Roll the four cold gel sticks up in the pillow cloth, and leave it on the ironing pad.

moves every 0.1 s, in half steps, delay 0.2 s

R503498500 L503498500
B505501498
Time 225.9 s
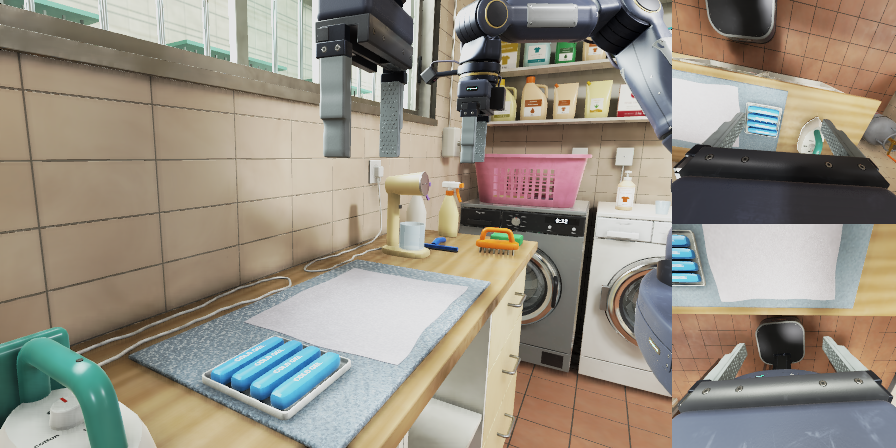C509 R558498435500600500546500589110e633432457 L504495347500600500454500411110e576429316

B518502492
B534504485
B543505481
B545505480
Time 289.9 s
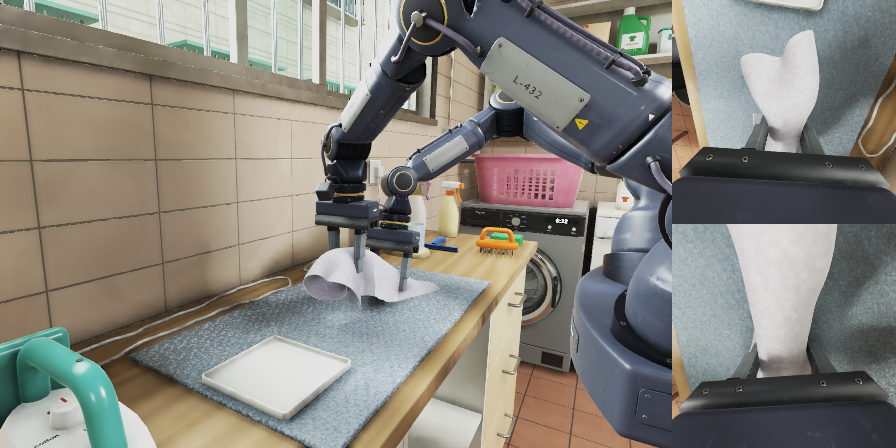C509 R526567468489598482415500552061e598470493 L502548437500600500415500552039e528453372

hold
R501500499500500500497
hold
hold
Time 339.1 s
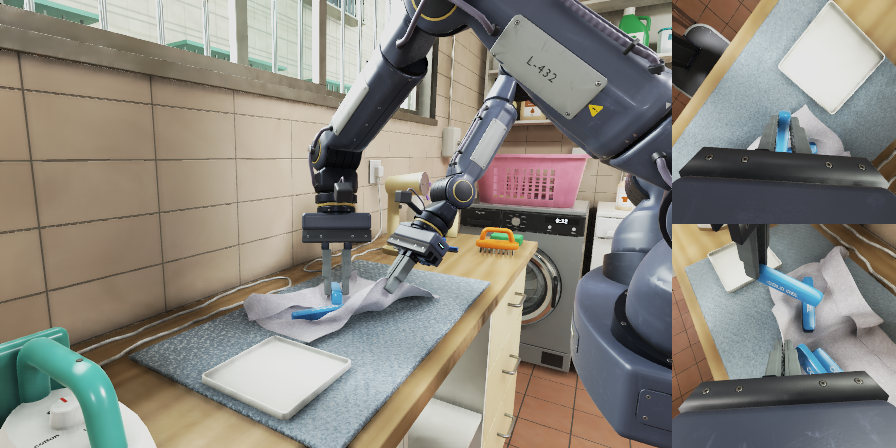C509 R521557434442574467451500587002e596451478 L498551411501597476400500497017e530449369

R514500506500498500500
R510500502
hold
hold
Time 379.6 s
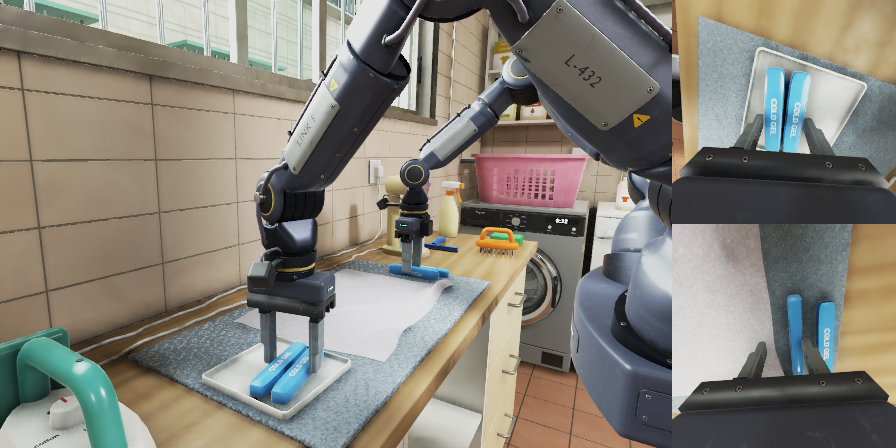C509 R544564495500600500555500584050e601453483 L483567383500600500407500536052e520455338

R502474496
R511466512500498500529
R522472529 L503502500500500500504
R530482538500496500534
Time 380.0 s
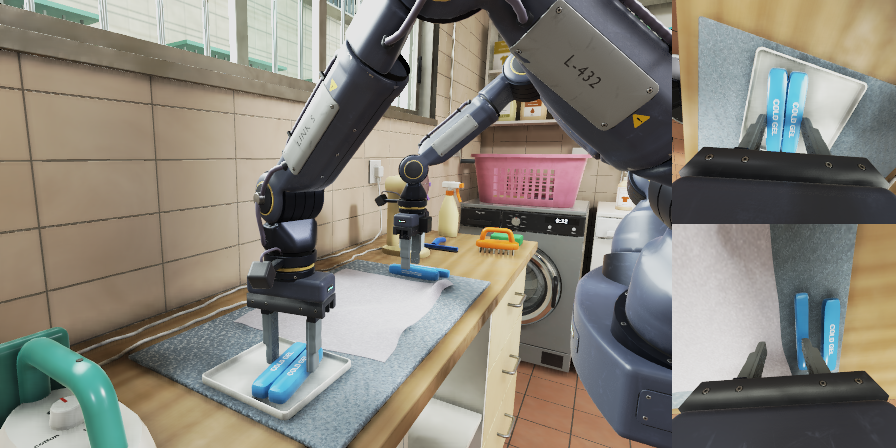C509 R543561493501600500555500584057e601451481 L483567383500600500407500536050e520455338

R531488539500496500500
R529490536500496500500
R519492523
hold
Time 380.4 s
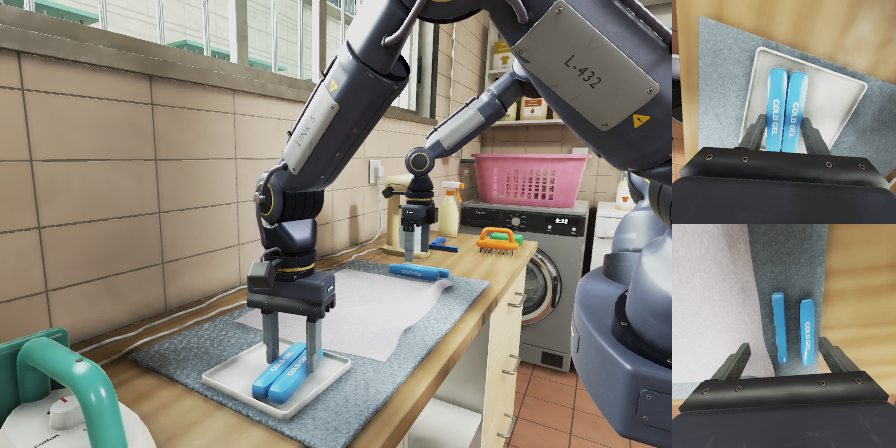C509 R549557500501600500552500585098e607449483 L483567383500600500407500536050e520455338

hold
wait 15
L501502499
R500500497500500500486 L501488499
R497504494 L501458499
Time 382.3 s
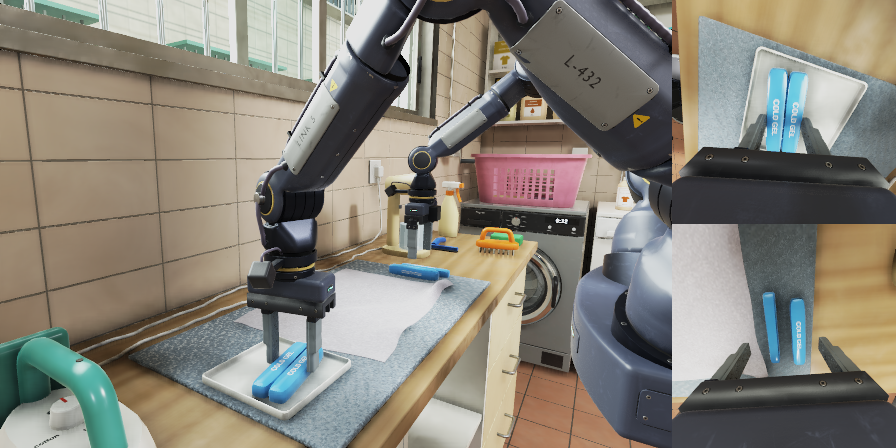C509 R550556502501600500552500585098e609449484 L483567383500600500407500536050e520455338

R496506493501502501472 L508436514499502501500
R495506494 L520438544500504500500
R495504494500502500473 L532458572500508500500
R493506493 L538480590500510500500
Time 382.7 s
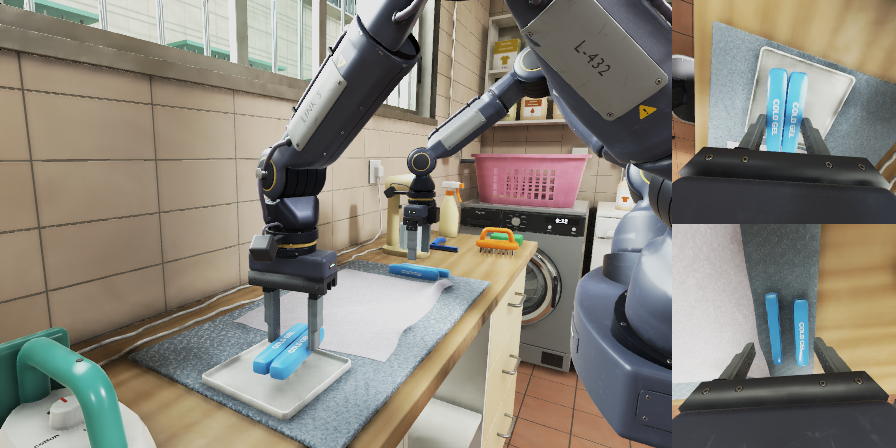C509 R550558501500600500553500585077e608449484 L484558385500600500407500537050e523451338

R493506493500502500486 L541496599500510500500
R495506494 L541502602500510500500
R496504493500500500486 L542502600500510500500e490520562
R495506491500502500500 L544500599501510501500
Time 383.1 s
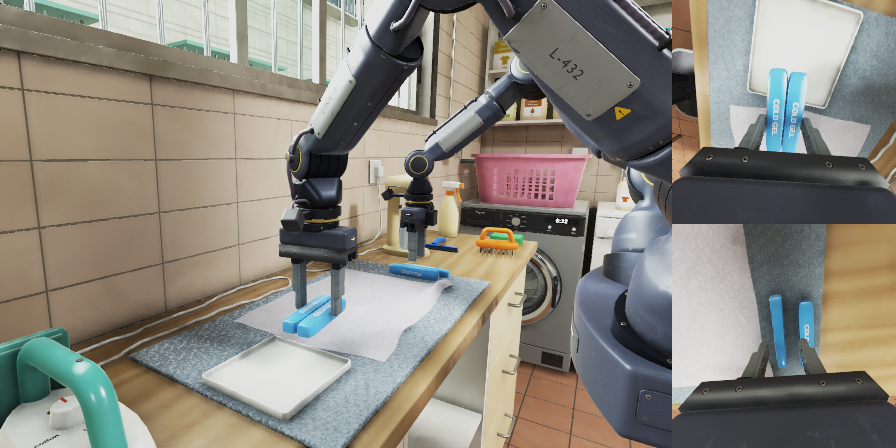C509 R548559500501600500554500584043e606450483 L492554404500600500410500543050e524450347

R495510494 L542504595501508501500
R499516496e495514510 L540510592500510500500
R501520499e494516511 L532524575501508499500
R501524499 L519544543
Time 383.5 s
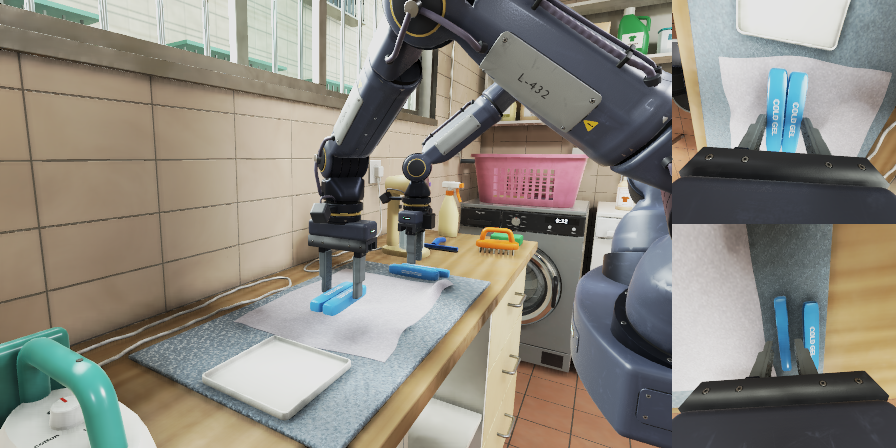C509 R546561499501600500554499584029e604451483 L501556425500600500413500549050e523454361

R500520497501500501481 L507552516
R500510497 L503544503
R501502499 L501528499501500501510
L500510497499500501507
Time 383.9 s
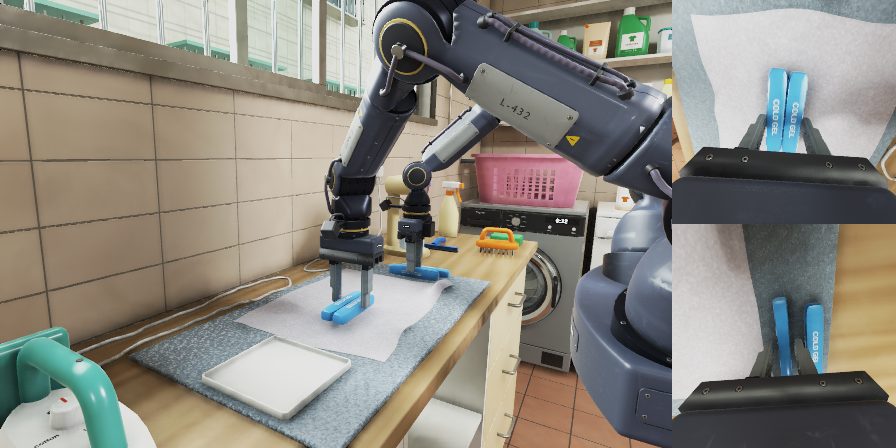C509 R546566499500600501555499584029e603454485 L505565434501600500414500552050e522460371

L500498497500500500520
hold
L500484497
R501498499500500500493 L502460496
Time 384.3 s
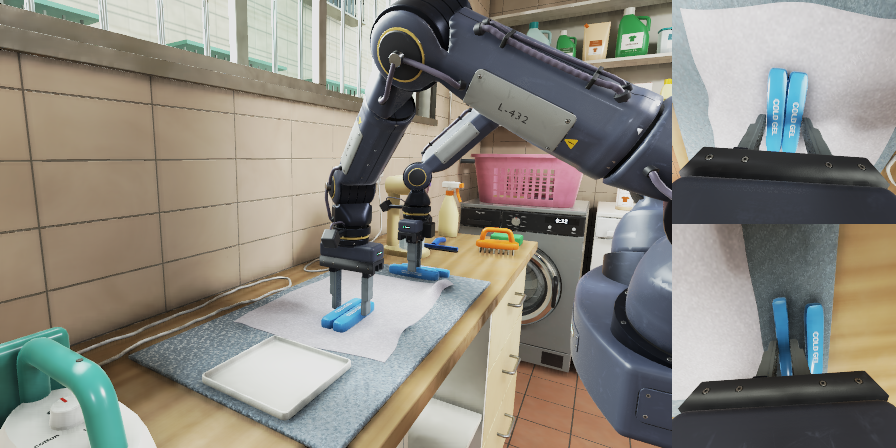C509 R546566499500600501555499584017e602454485 L505567434500600500414500552057e521462373

L502442487
L499442470
L496452443
L494470418
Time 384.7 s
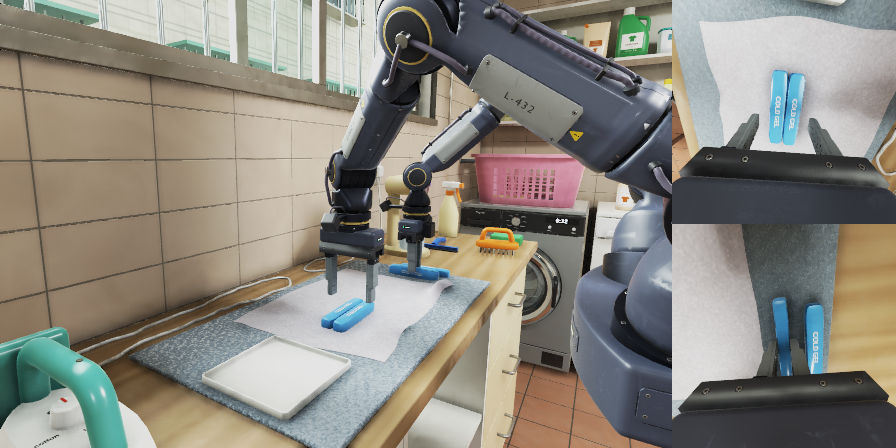C509 R547566499500600500555500584017e602454485 L505559432500600500415500552070e523458370

L494480401
L495484395
L494484401
L497486415
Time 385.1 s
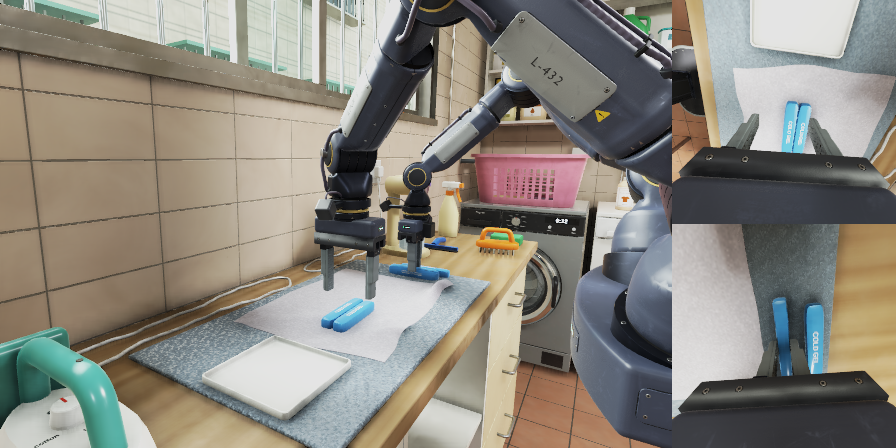C509 R546566499500600500555499584017e602454485 L503553415500600501414500552070e525450356

L498490439
L499494470
L500498492
hold
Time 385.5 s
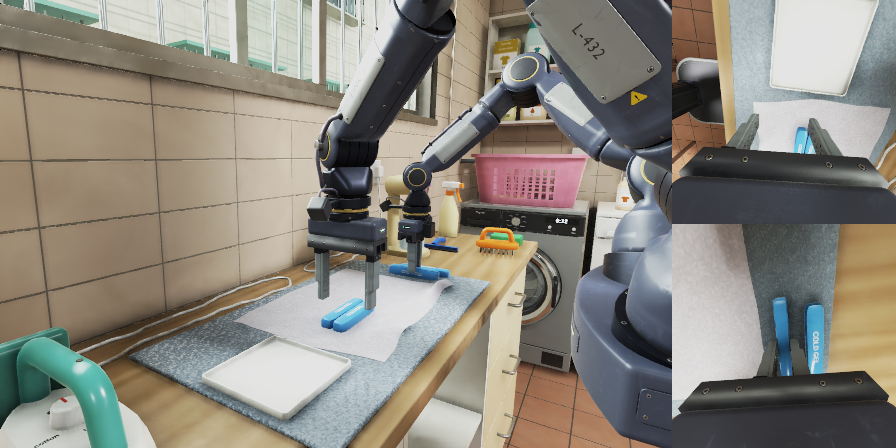C509 R547566499500600500555499584017e602454485 L501550399500600501414500552070e529444343

L501500499499500501500
hold
L503498500
R503498497506500497500
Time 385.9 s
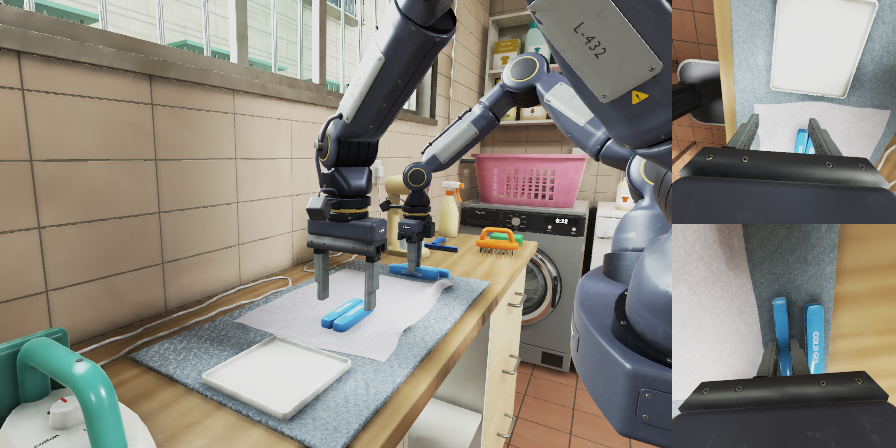C509 R546566499500600501555499584017e602454485 L501550399500600500415500552070e529444343

R502496496517498489500
R502494496527498482500
R502492496532498481500
R504494496535498481500
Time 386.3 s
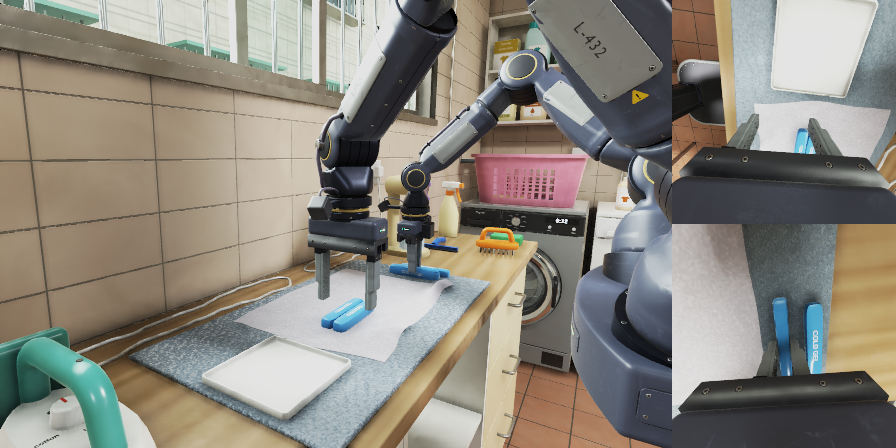C509 R546566499505600508554490584017e600453482 L501550399500600500415500552070e529444343

R506496497535500481500
R507496499533500480500
R508496500532498481500
R508498500532498481500
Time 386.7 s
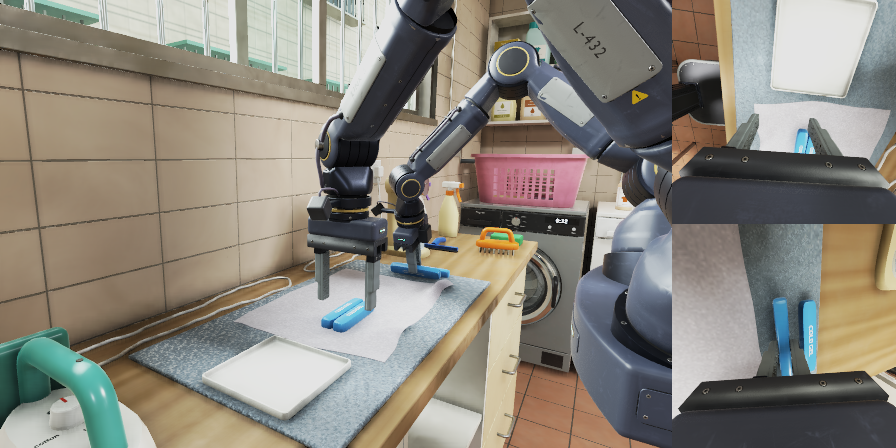C509 R547565498520593532550463578017e589452470 L501550399500600500415500552070e529444343

R508500500533500480500
R508502500533498480500
R510500502533498480500
R508498500527500485510
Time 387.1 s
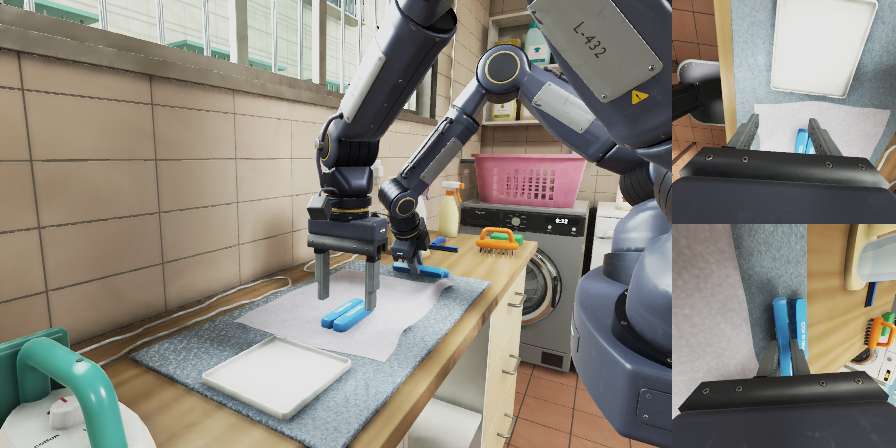C509 R549565498533579552541438567017e578456459 L501550399500600500415500552070e529444343

R504498499514500492500
R503498500504500499508
R503498500500500500500
R500496497
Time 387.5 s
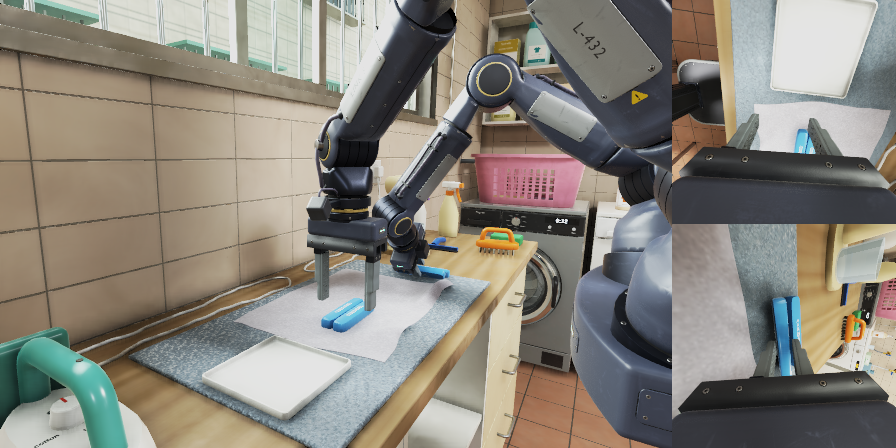C509 R550565498539567564534425557027e571462451 L501550399500600500415500552070e529444343

R496488490
R493482484499500501500
R493478484497500503500
R495476489490500507500
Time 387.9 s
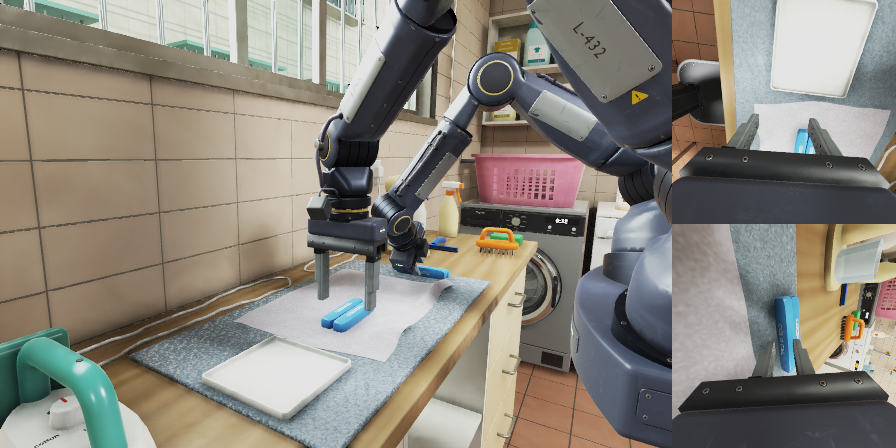C509 R549564497539567563535426557025e571461450 L501550399500600500415500552070e529444343

R499470493478500512500
R503470500471500516507
R507478507468500519500
R508488509468502519522
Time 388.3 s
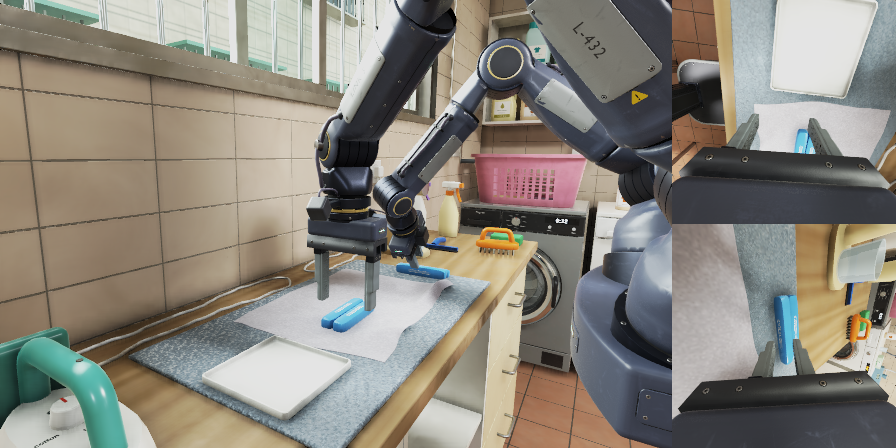C509 R548558495534576556539435565025e576455452 L501550399500600500415500552070e529444343

R510496510468502519500
R510500513468500519536
R511502514468498519500
R510500513470498518522
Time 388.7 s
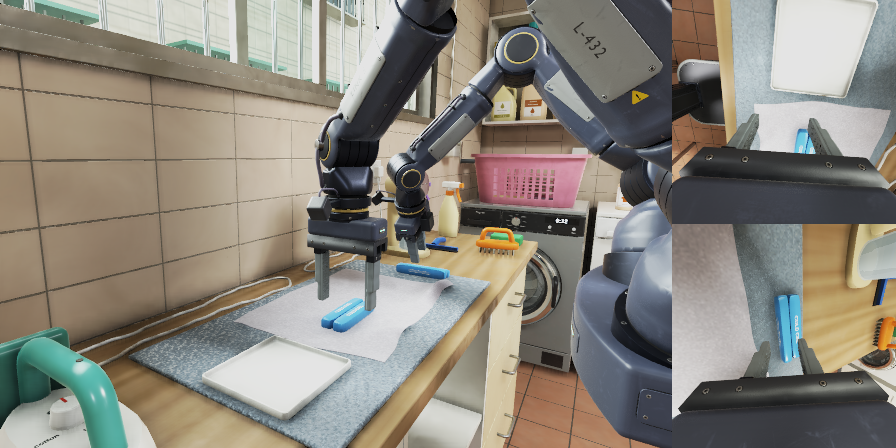C509 R549556497522590536548457577046e588447463 L501550399500600500415500552070e529444343

R510500513467500517500
R510500513467500517515
R511500514468500519500
R507498510476500515500
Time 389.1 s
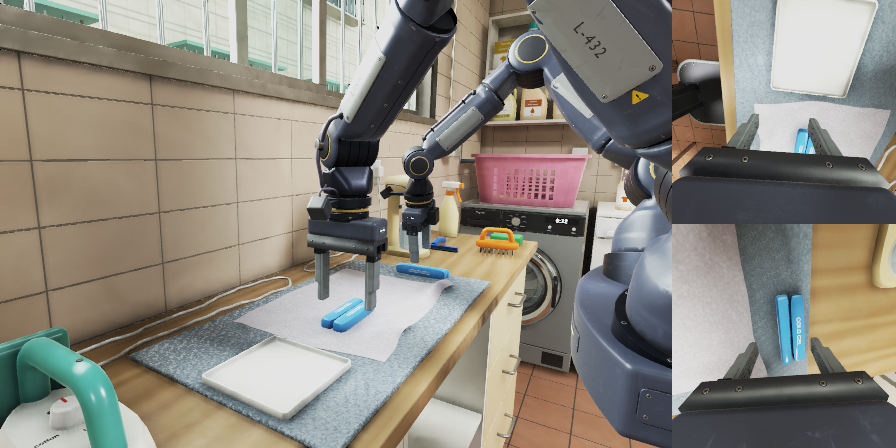C509 R551556500509599514551483584083e600446474 L501550399500600500415500552070e529444343

R505498506486500508500
hold
hold
hold
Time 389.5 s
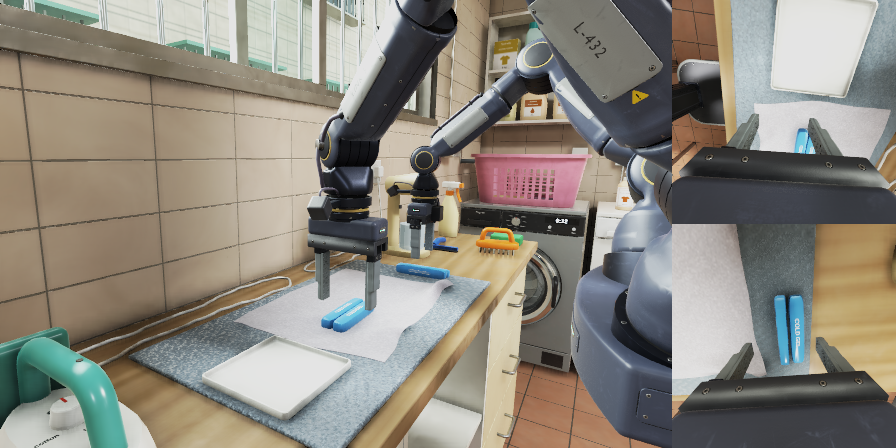C509 R552556502500600500552500586090e608447482 L501550399500600500415500552070e529444343

hold
R496510487500502500481
R491522479500502500470
R489528480e481518504
R492526486501502501500e483518505
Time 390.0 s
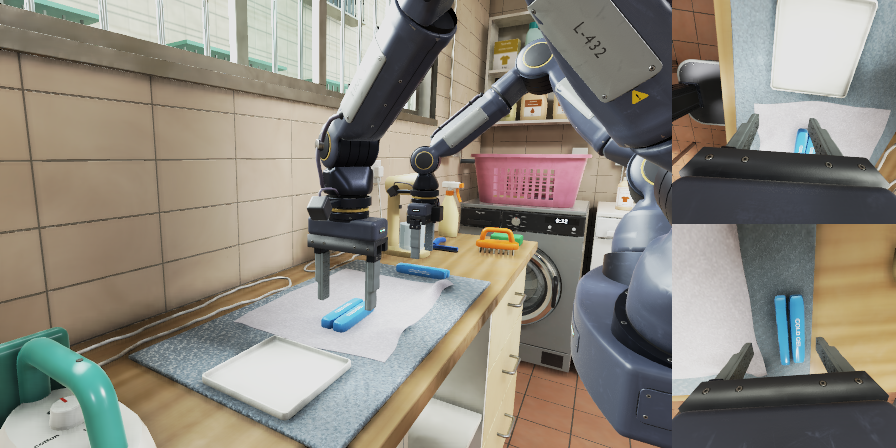C509 R552557501500600500552500585090e608447482 L501550399500600500415500552070e529444343

R496524490
R499522493500500500500
R497514491
R493504487
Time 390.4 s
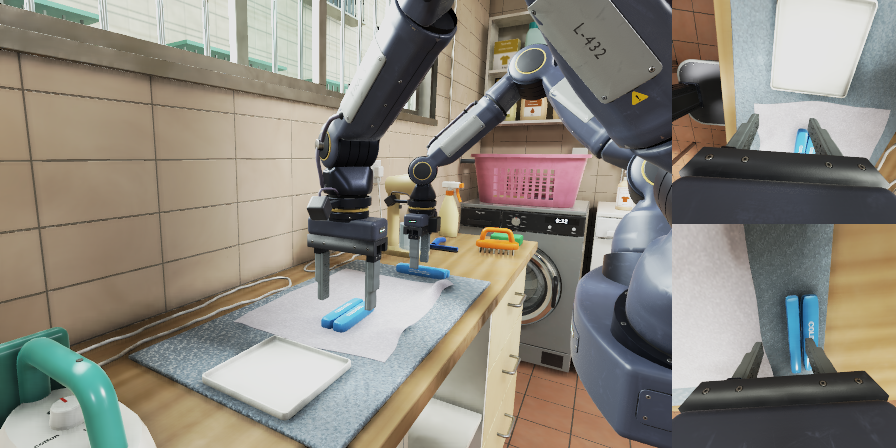C509 R549563498500600500553500585060e604450483 L501550399500600500415500552070e529444343

R492500483
R492500483
R496502490
R501504499
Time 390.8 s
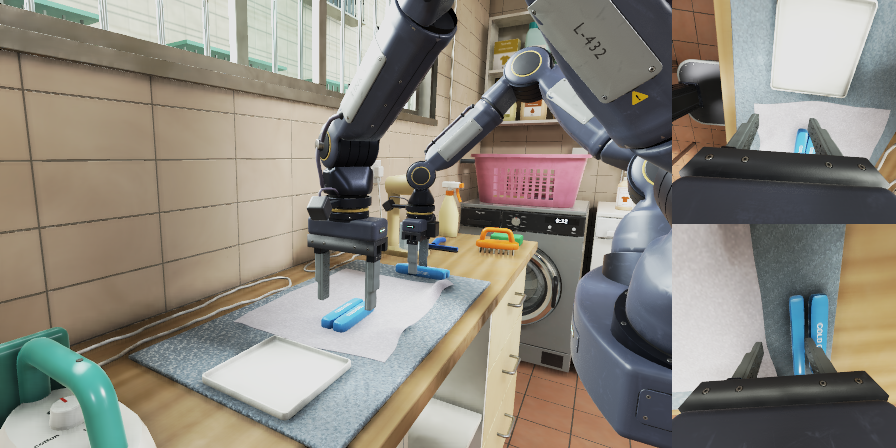C509 R548565496500600500553500585060e602451482 L501550399500600500415500552070e529444343

R503508500
R503510500
R499504496
R496494490
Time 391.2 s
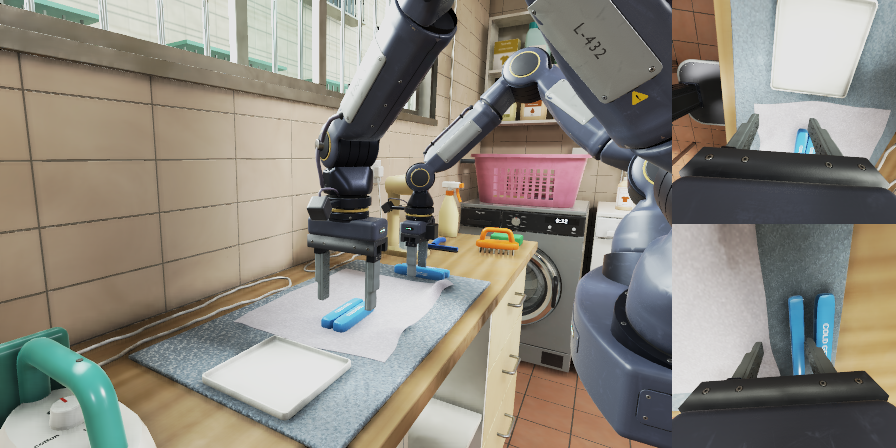C509 R547567495500600500553500585060e601452482 L501550399500600500415500552070e529444343

R495488486
R495488486
R493488487
R495488489
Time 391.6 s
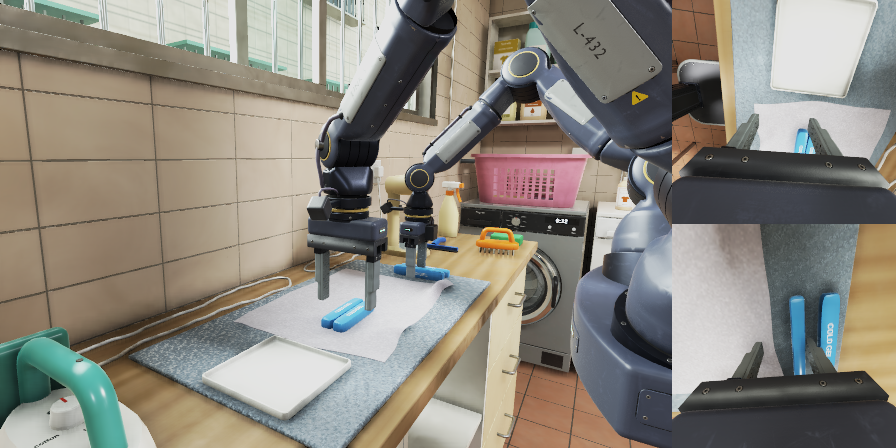C509 R546566493500600500553500585060e601452482 L501550399500600500415500552070e529444343

R493488487
R493486484
R493480487
R497476491500500500510
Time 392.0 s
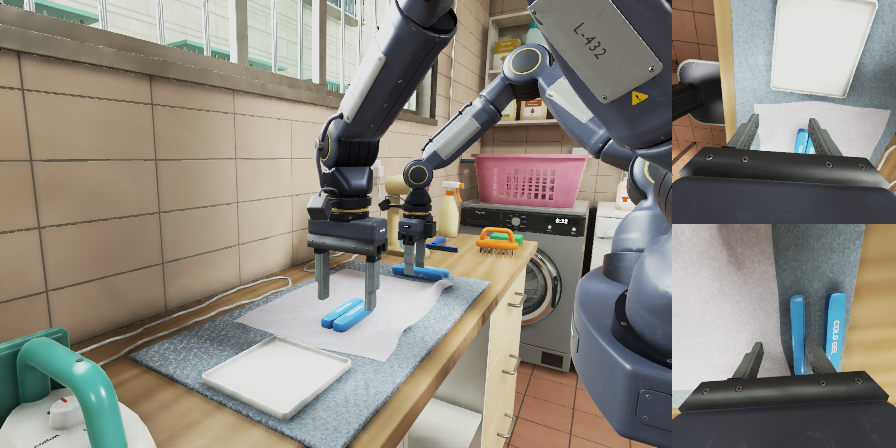C509 R545564490500600500553500585060e600451480 L501550399500600500415500552070e529444343

R507476507
R516478523500500500524
R524482538
R528488542500498500536
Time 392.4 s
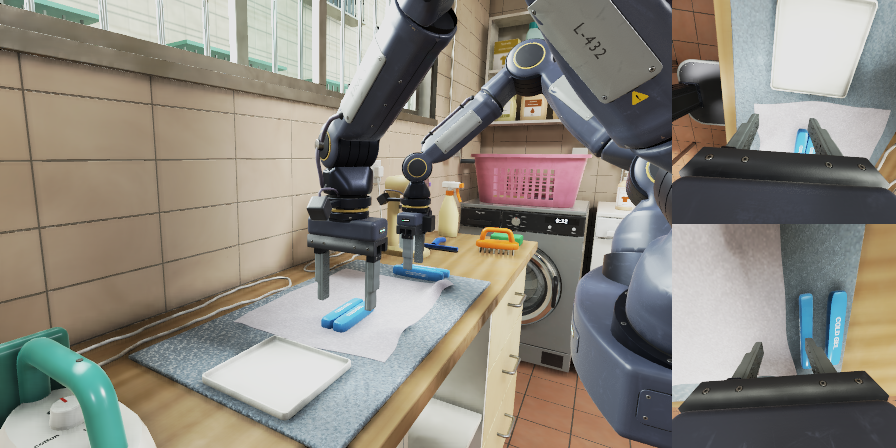C509 R544560489500600500553500585060e601448479 L501550399500600500415500552070e529444343

R526490542
R524492538
R515496522
hold
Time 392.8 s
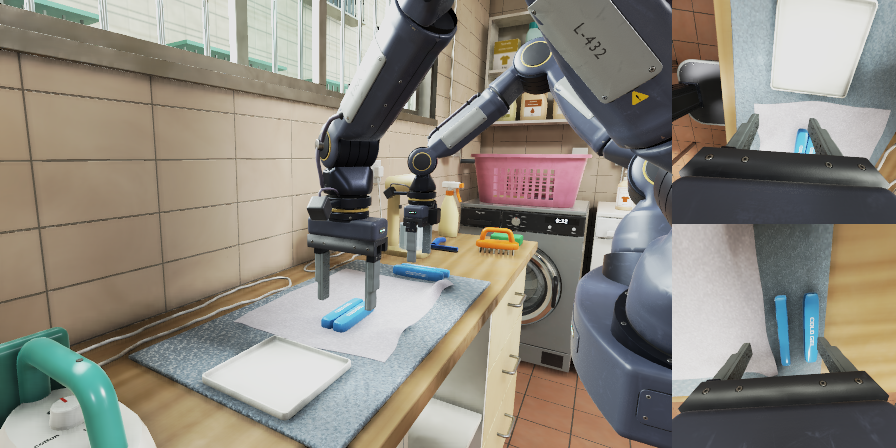C509 R549557498500600500552500585096e607447481 L501550399500600500415500552070e529444343

hold
hold
R508512509
R514528520500502500500
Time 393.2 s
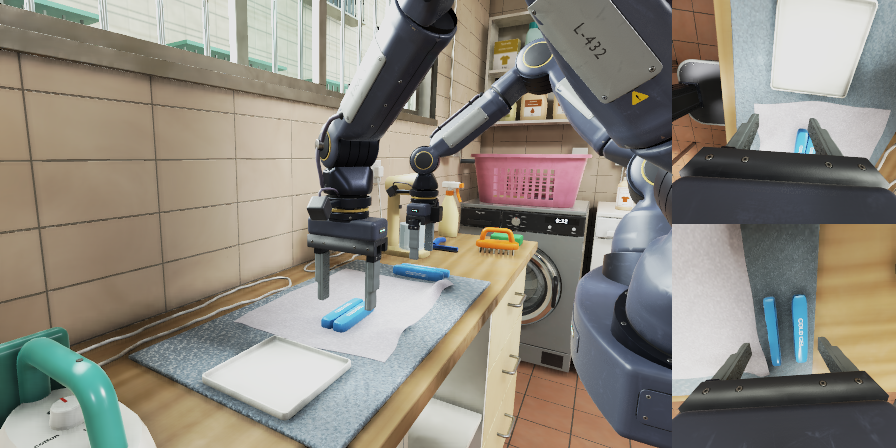C509 R551557501500600500552500585096e608447482 L501550399500600500415500552070e529444343

R511534520
R507530513
R504526504
R503524500
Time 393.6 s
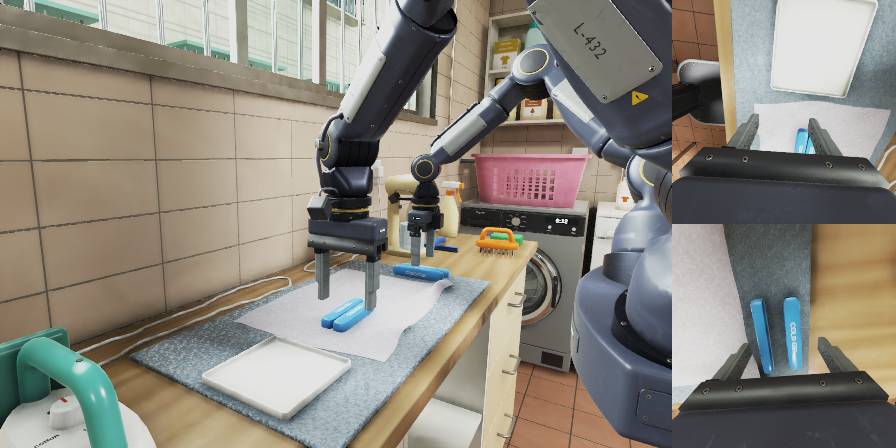C509 R553562504500600500553500585096e607450484 L501550399500600500415500552070e529444343

R504512504
R507498510
R508490512
R510488510
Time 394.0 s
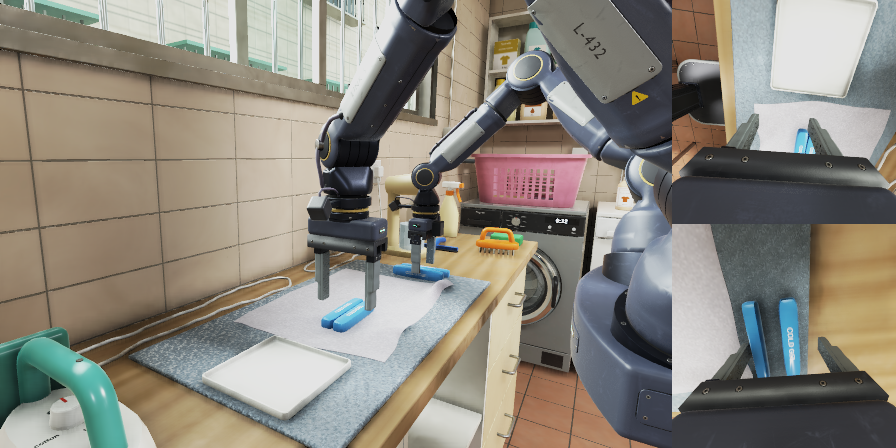C509 R554566505500600500553500585096e606453486 L501550399500600500415500552070e529444343

R510488513
R510488513
R510484513
R507478507500500500493
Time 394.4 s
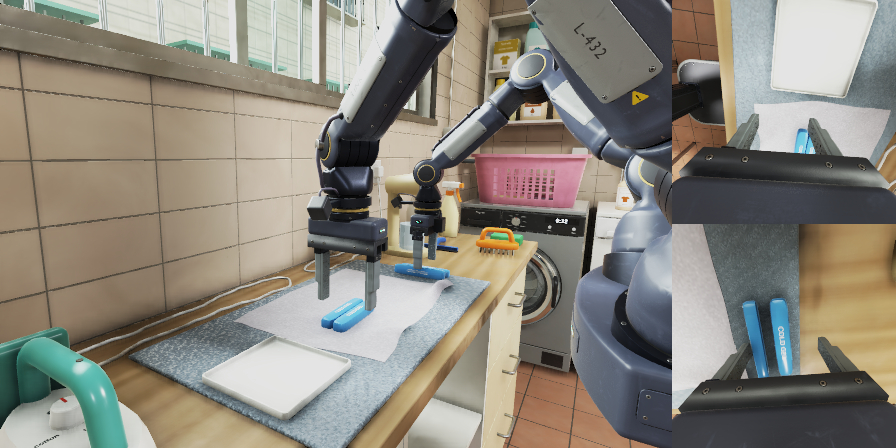C509 R555564508500600500553500585096e608452486 L501550399500600500415500552070e529444343

R499474493
R491474479500500500484
R485480467500498500500
R484484466
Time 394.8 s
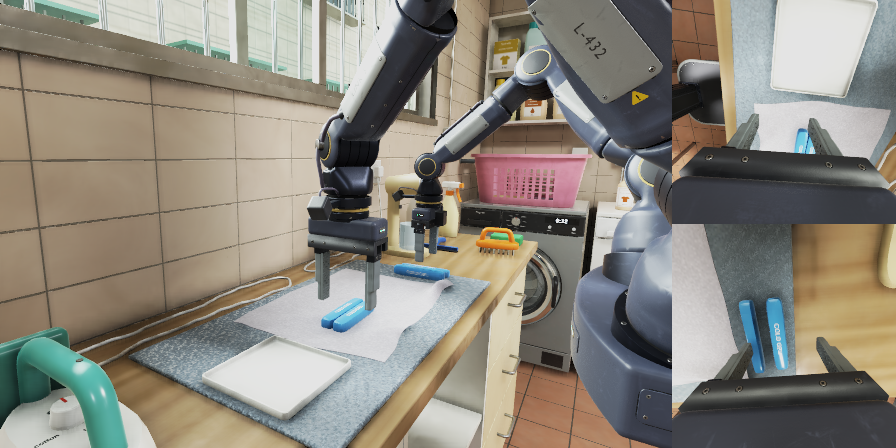C509 R556560509500600500553500585085e610450486 L501550399500600500415500552070e529444343

R491490479
hold
hold
hold
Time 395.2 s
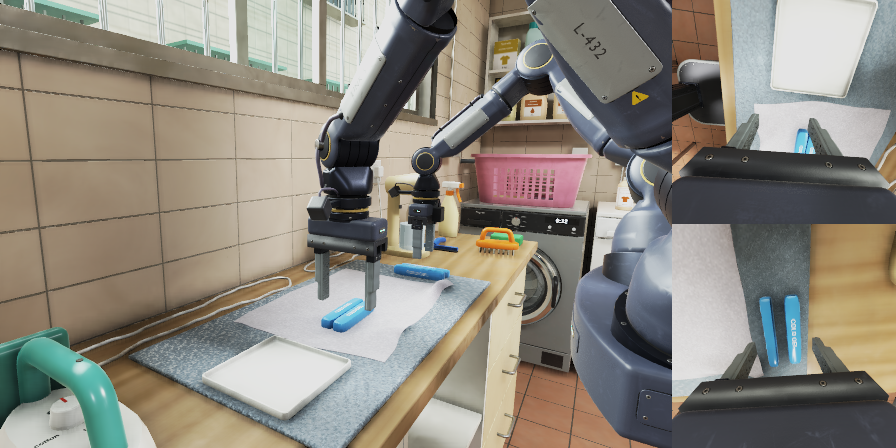C509 R553557503500600500552500585080e609448483 L501550399500600500415500552070e529444343

R500516500
R500530500500502500500
R501534499
R501526499e491518511
R501522499
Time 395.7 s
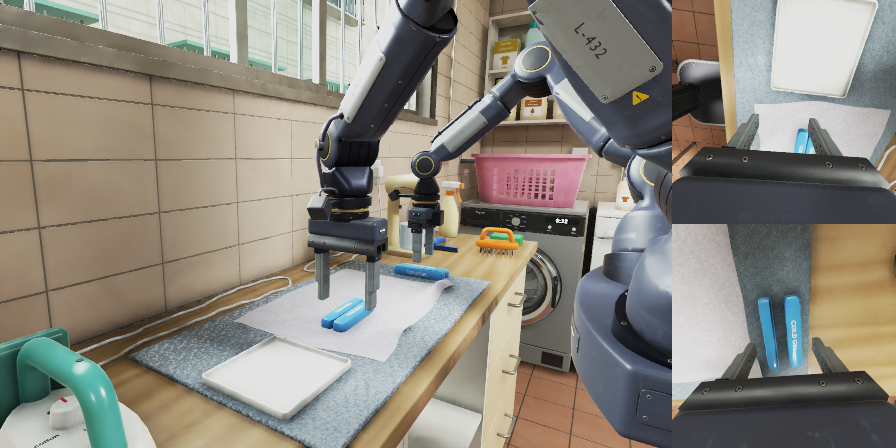C509 R553561503500600500553500585080e608449484 L501550399500600500415500552070e529444343

R503520500
R504510504
R507500510
R508492512
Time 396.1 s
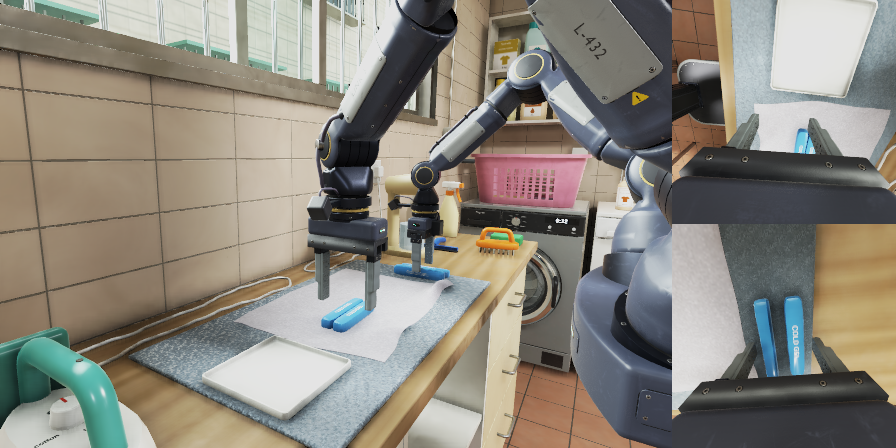C509 R553566503500600500553500585080e606452486 L501550399500600500415500552070e529444343

R508490512
R507490510
R508492509
R510492510
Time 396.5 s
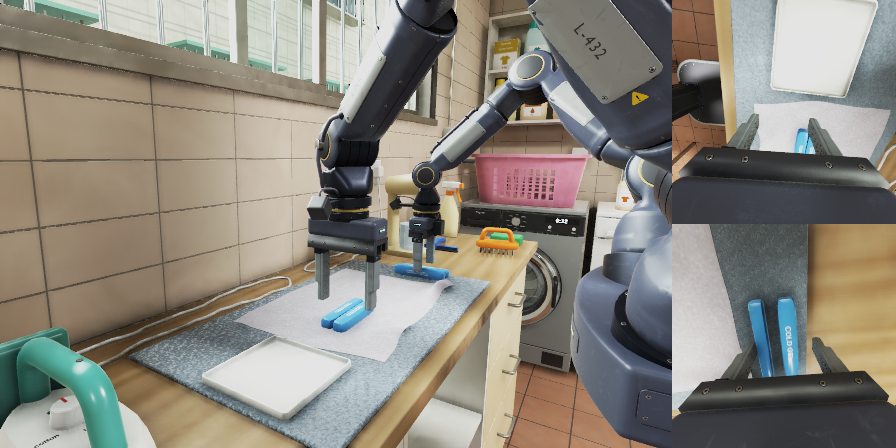C509 R554565506500600500553500585080e607452486 L501550399500600500415500552070e529444343

R510494513
R510498513
R508502512
R508502512
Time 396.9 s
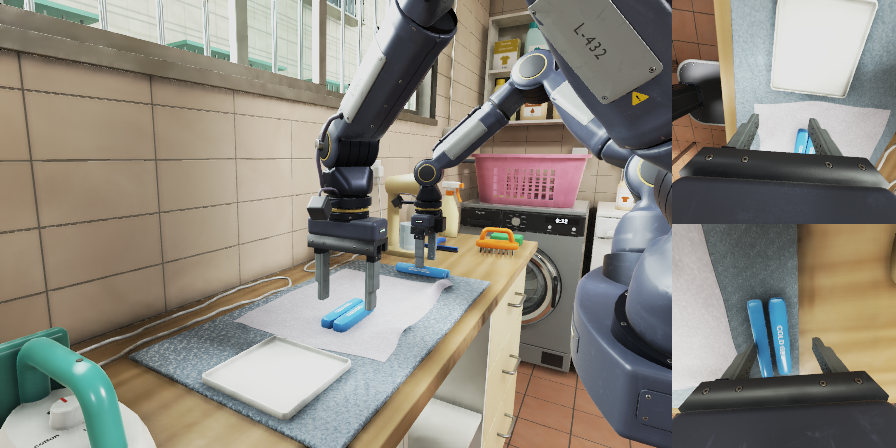C509 R556564508500600500553500585080e609452487 L501550399500600500415500552070e529444343

R510504510
R508506509
R507506507
R504502504
